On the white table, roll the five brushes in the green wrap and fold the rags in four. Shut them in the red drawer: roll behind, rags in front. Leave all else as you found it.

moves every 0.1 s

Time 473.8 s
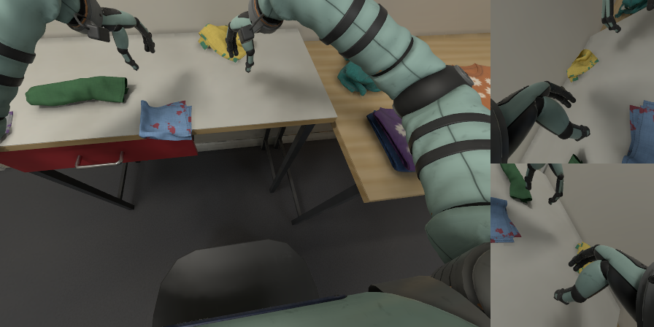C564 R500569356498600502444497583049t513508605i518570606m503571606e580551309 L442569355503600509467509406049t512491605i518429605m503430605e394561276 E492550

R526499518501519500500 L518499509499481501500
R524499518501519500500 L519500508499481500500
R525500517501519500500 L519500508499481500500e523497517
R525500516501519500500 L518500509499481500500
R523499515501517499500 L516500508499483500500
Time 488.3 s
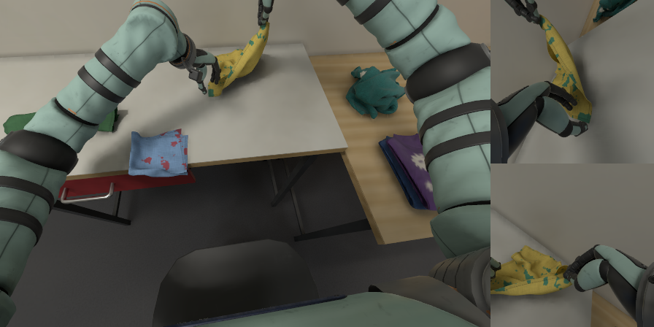C564 R511557372486599504495495600000t511543600i517540602m504547604e578544309 L478590354500600503446502416034t513484604i518437605m503437605e414570286 E492550

hold
hold
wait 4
L499499498
hold
hold
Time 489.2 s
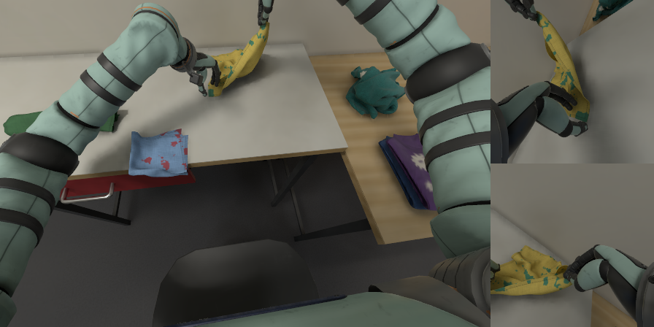C564 R511557372486599504495495600000t511543600i517540602m504547604e578544309 L478590354500600503447502415034t513484604i518437605m503437605e414570285 E492550

L500498499
hold
L500500500
L500503500
L500505500
L499504500
L499503500
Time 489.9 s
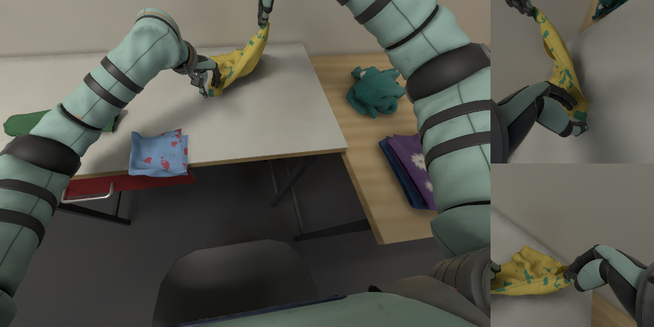C564 R511557372486599504495495600000t511543600i517540602m504547604e578544309 L478593354500600503447502415034t513484604i518437605m503437605e414571285 E492550

L500502499
L500502498
L500502498
L500502499
L500503499
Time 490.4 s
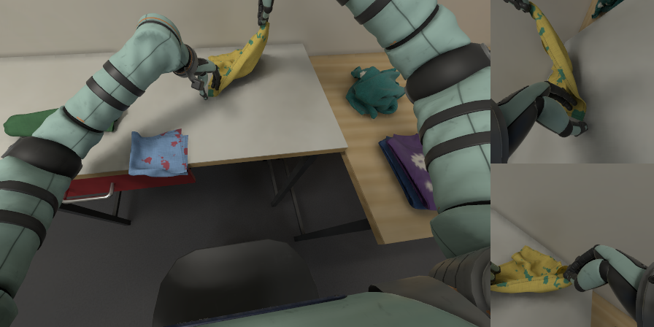C564 R511557372486599505495495600000t511543600i517540602m504547604e578544310 L478594354500600503447503415034t513484604i518437605m503437605e414572285 E492550

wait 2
R500499500
hold
Lm500500501
L499503499t500498500i500502500m500502500
Lt500496500m500501500
Lt501488498i500507499m500503499
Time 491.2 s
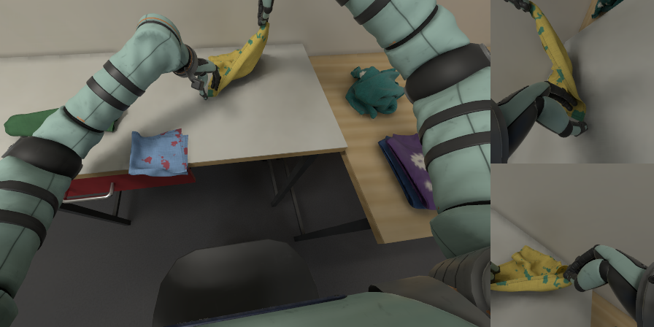C564 R511557372486599505495495600000t511543600i517540602m504547604e578544310 L477594355500600503447502415032t513483604i518439605m503439605e414572285 E492550

Lt502478494i499513497m500506498
Lt502476493i499513496m500507498
Lt501489498i500506499m500504500
Lt499503502i500499501
Lt499508504i500496502
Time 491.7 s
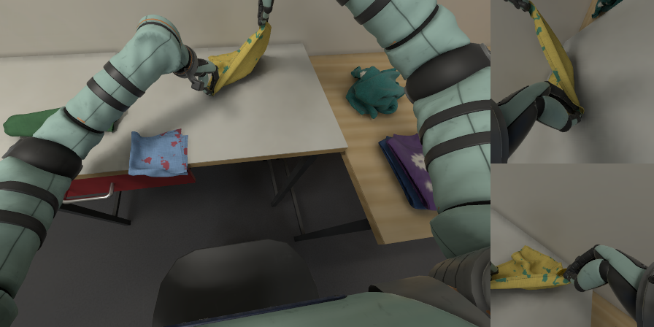C564 R511557372486599504495495600000t511543600i517540602m504547604e578544309 L478595354501600503447503415007t514467601i517450603m503445603e414572284 E492550

Lt499507503m500500502
Lt499505502i500497502
Lt499505501i501497501m500499501
Lt499507501i501496501m500498501
Lt500508501i500495501m500497501
Lt500508501i500495501m500496501
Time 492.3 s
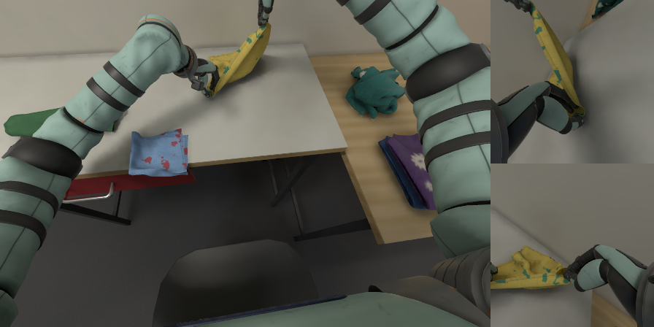C564 R511557372486599505495495600000t511543600i517540602m504547604e578544310 L478595355501600503447503415016t513474603i518445604m503445604e414572285 E492550

Lt500508501i500495501
Lt500503501i500499501m500500501
Lt500496500i500501500
Lt501488497i500507498m500503499
Lt502480494i500511497m500506498
Lt502479492i500512496m500506498
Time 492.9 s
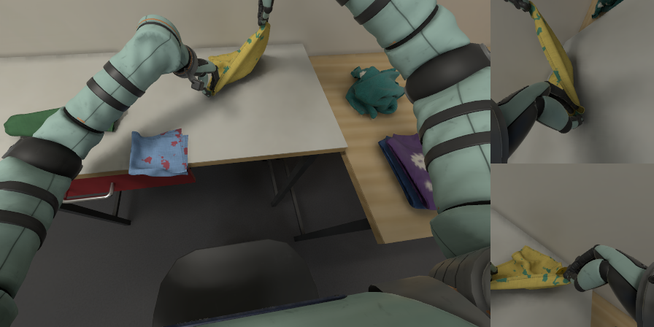C564 R511557372486599504495495600000t511543600i517540602m504547604e578544310 L478595355501600503447503415006t514467602i518450603m503447603e414572285 E492550

Lt502481491i499513495m500507498
Lt502483491i499513495m500507498
Lt503483491i499515494
Lt503483490i500516493m501505498
Lt503482489i500517492m501506498
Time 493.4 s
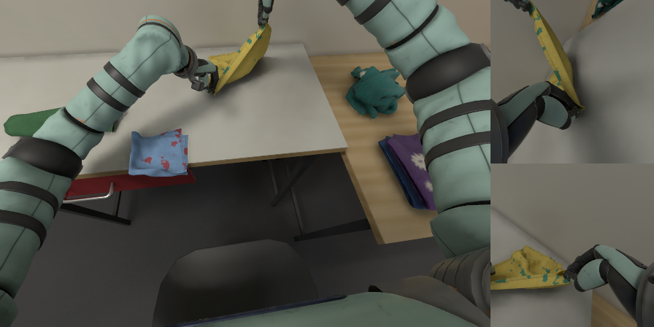C564 R511557372486599505495495600000t511543600i517540602m504547604e578544310 L478595354501600503447503415000t515458599i518453603m503454602e414573285 E492550

Lt502483490i498517492
Li496515493m500506498
Lt504484491i499517492
Lt503483490m500506498
hold
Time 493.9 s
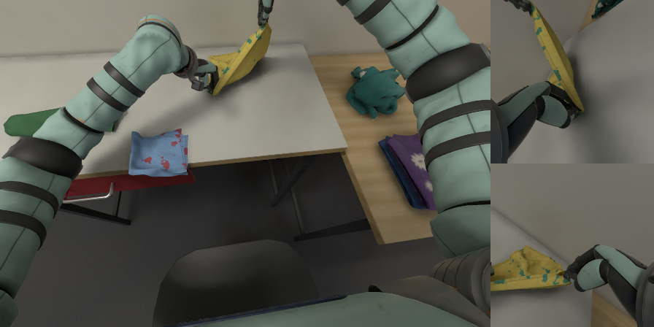C564 R511557372486599505495495600000t511543600i517540602m504547604e578544310 L478595354501600503447503415000t513456598i519454603m504455602e414573285 E492550

Li497517492m500507498
Lt503482490
Li497518491m500507497
Lt504482489i498519491
Lt504482489m501507497
Lt504481488
Li498519490
Lm500508496
Li498520490
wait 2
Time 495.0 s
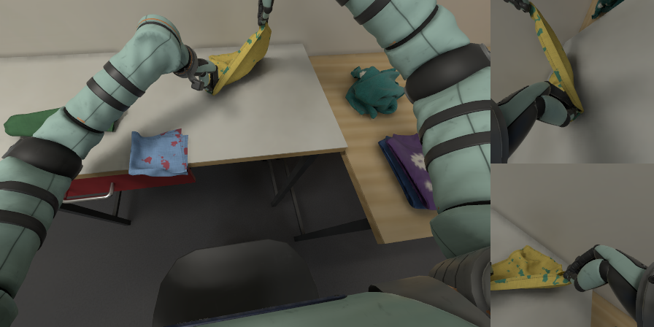C564 R511557372485599505495495600000t511543600i517540602m504547604e578544310 L478595354501600503447503416000t512456600i518454604m504456603e414572285 E492550

L499499499t505480487
L499496499
L499492499
L499489499
L499488499
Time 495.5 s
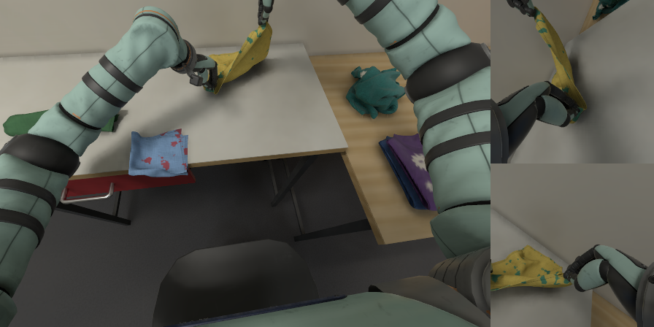C564 R511557372486599504495495600000t511543600i517540602m504547604e578544309 L477591354501600503447502416000t512456600i518454605m504457603e414571285 E492550

L500487499
L500486500
L500486500
L499486501
L499487501
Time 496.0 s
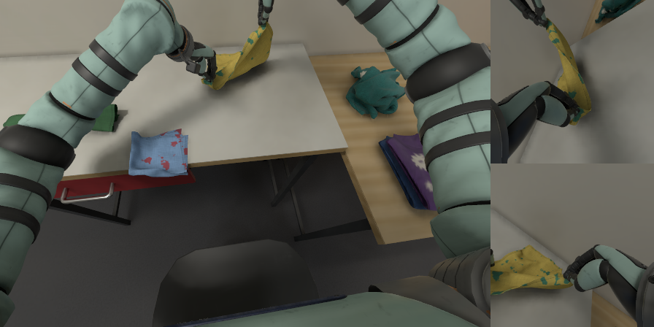C564 R511557372486599504495495600000t511543600i517540602m504547604e578544309 L477585355500600503447502415000t512456600i518454605m504457603e414567287 E492550

L500491500
hold
L500498498
hold
hold
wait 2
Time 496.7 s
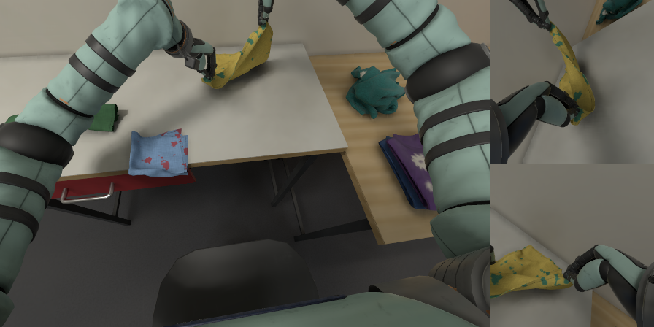C564 R511557372486599504495495600000t511543600i517540602m504547604e578544309 L477583355500600503447502415000t512456600i518454605m504457603e414566287 E492550

R504495500500499501500 L500490501500497498500
R508491500501498502500 L500481503500493495500
R510491500501498503500 L500477504500492495500
R511491500501497503500 L500478504500492495500
R511491500501497503500 L499478504500492495500
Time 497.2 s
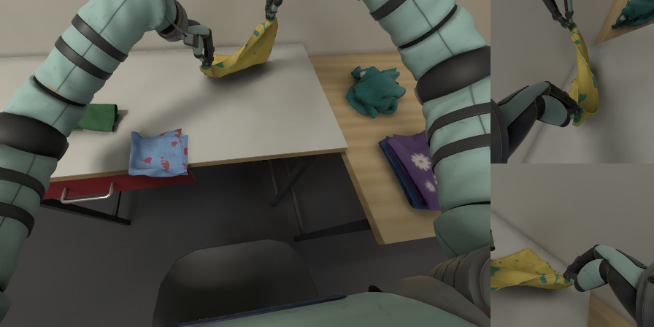C564 R516554373481598505491493599000t511543600i517540602m504547604e582544308 L477574358508600503458506409000t512456600i518454605m504457603e414562289 E492550

R510491500501498503500 L498477504500492495500
R510492500501498503500 L498477504500492495500
R510492501502497503500 L499478504500492495500
R510492502502497503500 L499478504500492495500
R511491502501498503500 L499478504500493496500
